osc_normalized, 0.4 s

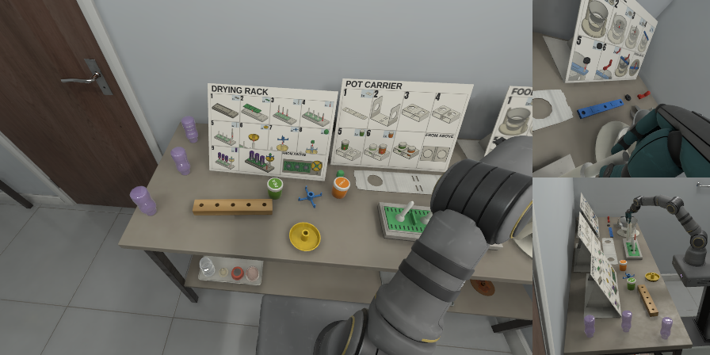R 448 -436 185, 1 0 -100, 37 -93 0, 7, tips 13 25 105, 13 51 106, 6 37 59. Base. Head 5 50. Camera 16 165 679, 64 6 -77, 9 -100 0

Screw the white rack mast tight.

[-0.002, 0.000, -0.002, 0.000, 0.000, 0.000, 0.99, -0.051, 0.046, -0.002, 0.051, -0.044, -0.003, 0.000, 0.000, 0.000, 0.000, 0.000, 0.000, 0.000, 0.000]
